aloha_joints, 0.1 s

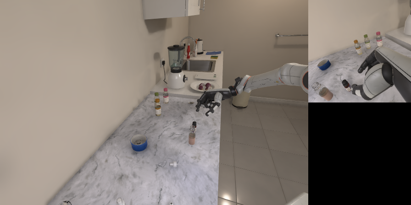R joints 23 33 87 40 87 -76, 678 13 104, -23 75 -61, 95 30 1, 25, tips 22 34 177, 21 99 178, 9 62 105, -14 57 94, -31 55 85. Torso joints 453. Camera 73 555 612, 81 -32 -49, -40 -92 -7
[0.397, 0.573, 1.517, 0.702, 1.520, -1.328, 0.19, 0.022, 0.034, 0.177, 0.021, 0.099, 0.178, 0.009, 0.062, 0.105, -0.014, 0.057, 0.094, -0.031, 0.055, 0.085, 0.453]

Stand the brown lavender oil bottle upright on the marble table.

[0.395, 0.604, 1.509, 0.697, 1.548, -1.348, 0.18, 0.022, 0.034, 0.177, 0.022, 0.099, 0.178, 0.009, 0.062, 0.105, -0.014, 0.057, 0.093, -0.030, 0.055, 0.085, 0.453]
